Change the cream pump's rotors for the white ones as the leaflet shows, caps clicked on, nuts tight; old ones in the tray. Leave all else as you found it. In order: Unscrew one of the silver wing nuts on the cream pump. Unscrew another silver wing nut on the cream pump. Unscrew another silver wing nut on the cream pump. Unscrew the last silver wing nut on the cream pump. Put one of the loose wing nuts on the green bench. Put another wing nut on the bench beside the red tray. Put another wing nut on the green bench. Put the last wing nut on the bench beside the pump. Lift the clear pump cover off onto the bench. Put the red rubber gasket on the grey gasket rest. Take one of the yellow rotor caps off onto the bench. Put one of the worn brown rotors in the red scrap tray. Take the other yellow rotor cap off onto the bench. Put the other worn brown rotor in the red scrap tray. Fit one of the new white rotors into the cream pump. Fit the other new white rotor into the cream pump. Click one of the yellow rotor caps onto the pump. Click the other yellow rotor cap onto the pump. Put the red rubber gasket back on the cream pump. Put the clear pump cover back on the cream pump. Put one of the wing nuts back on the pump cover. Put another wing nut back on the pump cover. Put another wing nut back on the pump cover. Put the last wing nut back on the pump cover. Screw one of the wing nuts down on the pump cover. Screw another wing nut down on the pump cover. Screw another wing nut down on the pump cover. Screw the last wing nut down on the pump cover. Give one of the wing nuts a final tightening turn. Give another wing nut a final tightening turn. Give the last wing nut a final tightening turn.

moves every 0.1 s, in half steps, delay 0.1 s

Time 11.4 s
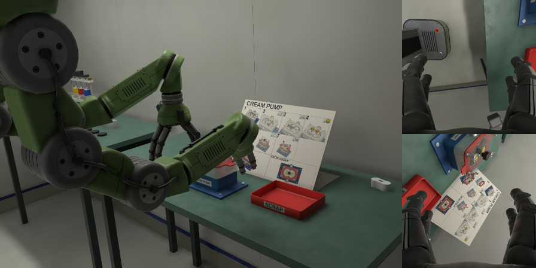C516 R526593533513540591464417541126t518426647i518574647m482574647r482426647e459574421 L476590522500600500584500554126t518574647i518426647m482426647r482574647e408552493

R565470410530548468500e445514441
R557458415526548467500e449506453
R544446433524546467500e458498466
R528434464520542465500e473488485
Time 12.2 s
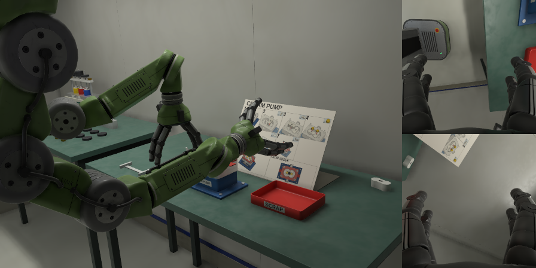C516 R542570515568493573450422538126t518426647i518574647m482574647r482426647e447571412 L476590522500600500584500554126t518574647i518426647m482426647r482574647e408552493

R476418529528534502500
R496440492539538520500
R521460453550542535500 L498498496
R542484418563546547500
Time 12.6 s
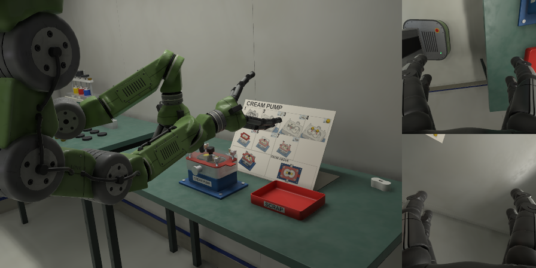C516 R540553518586483548465411531126t518426647i518574647m482574647r482426647e447562422 L476590522500600500584500554126t518574647i518426647m482426647r482574647e408552493

R550506391575552552500e509478514
R549528373583556556500e511478509
R541546368589560553500e512486505
R527558370591564549500e516488503
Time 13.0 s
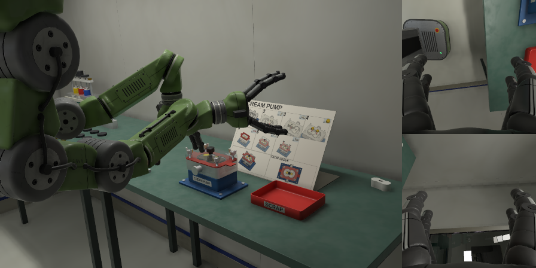C516 R549556498599501513502401490126t518426647i518574647m482574647r482426647e448559423 L476590522500600500584500554126t518574647i518426647m482426647r482574647e408552493

R508566381589566547500e516486503
R488570396585568543500
R473570413580570540500
R462566432576570538500
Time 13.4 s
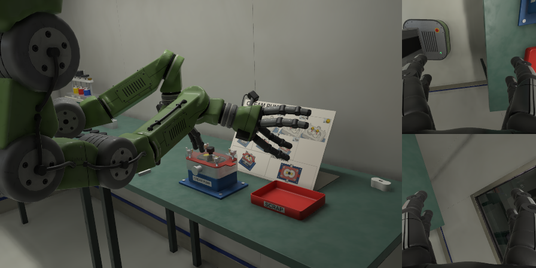C516 R550571472590538480513431428126t518426647i518574647m482574647r482426647e450557422 L476590522500600500584500554126t518574647i518426647m482426647r482574647e408552493

R451560451568568536500
R444552467562566535500
R441542479556562533500
R439532489552560533500
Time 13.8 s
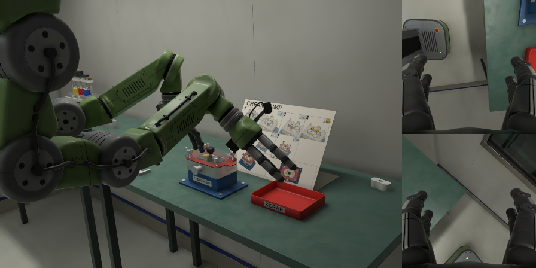C516 R539586462563572471483476404126t518426647i518574647m482574647r482426647e452556422 L476590522500600500584500554126t518574647i518426647m482426647r482574647e408552493

R440524499546556532500
R442516505540552530500
R446510509534548528500
R453504513529544526500
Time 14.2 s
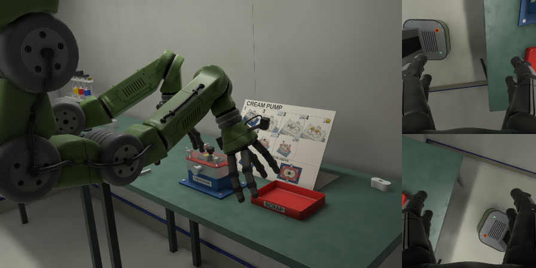C516 R525592463534592479448500415126t518426647i518574647m482574647r482426647e454555420 L476590521500600500584500554126t518574647i518426647m482426647r482574647e408552493

R457498514525540525500
R461494514521534523500
R467492512517528521500
R473492512515524517500
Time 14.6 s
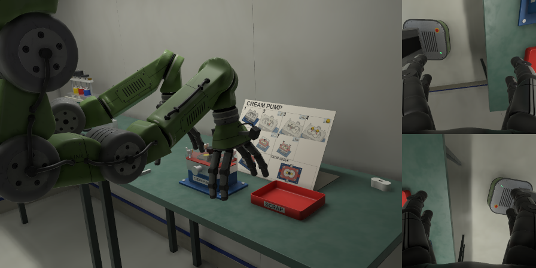C516 R515592467512599491426503433126t518426647i518574647m482574647r482426647e455553420 L476590522500600500584500554126t518574647i518426647m482426647r482574647e408552493

R478494509511518513500
R484494507509512510500
R490494503504508506500
R494498500502504504500
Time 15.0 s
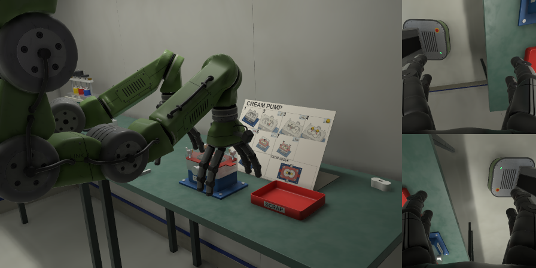C516 R510591469502600499417501444126t518426647i518574647m482574647r482426647e456553419 L476590521500600500584500554126t518574647i518426647m482426647r482574647e408552493

hold
hold
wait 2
R496498498
hold
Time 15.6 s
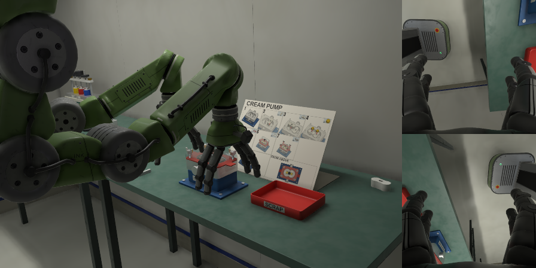C516 R510591470500600500416500446126t518426647i518574647m482574647r482426647e456552419 L476590522500600500584500554126t518574647i518426647m482426647r482574647e408552493

R496498496
hold
R498498498
hold
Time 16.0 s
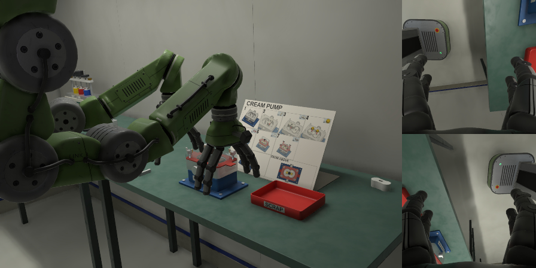C516 R509591469500600500416500446126t518426647i518574647m482574647r482426647e456552419 L476590521500600500584500554126t518574647i518426647m482426647r482574647e408552493

hold
B505503502
B512510505
B521517508
B529523512
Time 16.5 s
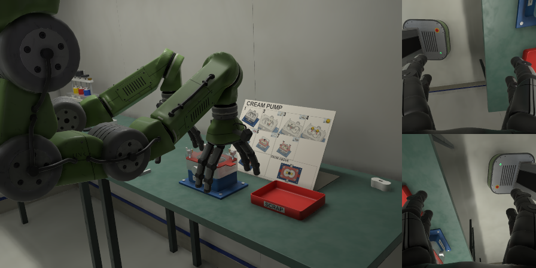C516 R510590473500600501417500445126t518426647i518574647m482574647r482426647e457552422 L477589525500600501584499554126t518574647i518426647m482426647r482574647e409552496

B537529515
B543534517
B548538519
B551540521
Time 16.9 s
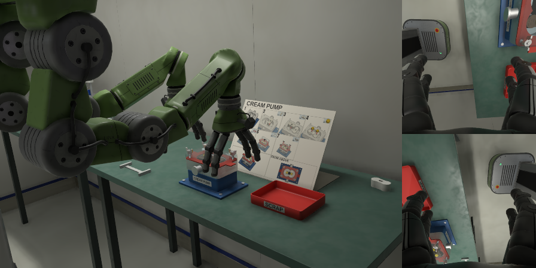C516 R515591500500600500419500441126t518426647i518574647m482574647r482426647e463552443 L479590550500600500581500558126t518574647i518426647m482426647r482574647e412552515

B552542521
B552542521
B551541520
B548538520
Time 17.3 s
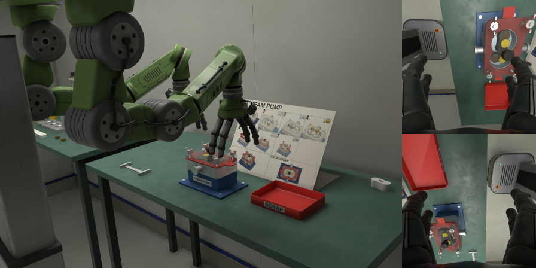C516 R519591539500600500423500436126t518426647i518574647m482574647r482426647e472552482 L480590587500600500577500564126t518574647i518426647m482426647r482574647e415552550

B544535518
B538530515
B531524512
B523518510
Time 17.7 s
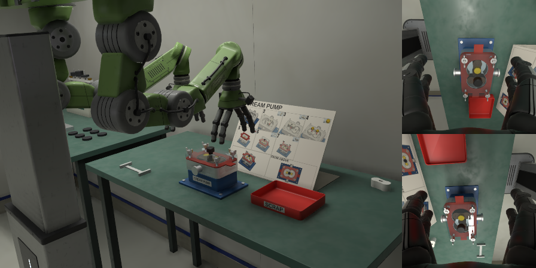C516 R520591564500600499426499432126t518426647i518574647m482574647r482426647e475552502 L479590610500600500574500567126t518574647i518426647m482426647r482574647e416552567

B515512506
hold
hold
hold
